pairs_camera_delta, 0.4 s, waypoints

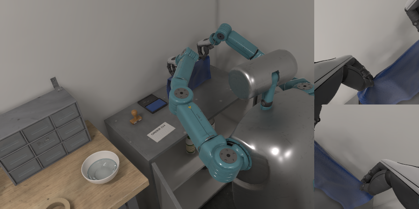R 258 -269 1552, 2 72 69, -65 -51 56, 0, tips 15 36 125, 21 50 126, 4 50 125. L 91 -168 1452, 0 63 78, 65 59 -48, 0, tips 16 -35 125, 22 -49 125, 6 -49 125. Camera 1735, -12 -78 -61

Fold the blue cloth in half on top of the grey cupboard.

R: position x=+0 y=+0 z=+0 rotation rx=+0.1 ry=+0.0 rz=+0.0 thumb thumb_x=+6 thumb_y=+43 thumb_z=-24 index index_x=-4 index_y=-29 index_z=-17 middle middle_x=+1 middle_y=-13 middle_z=-8 | L: position x=+0 y=+0 z=+0 rotation rx=+0.0 ry=+0.0 rz=+0.0 thumb thumb_x=+5 thumb_y=-44 thumb_z=-25 index index_x=-5 index_y=+29 index_z=-17 middle middle_x=+0 middle_y=+12 middle_z=-7
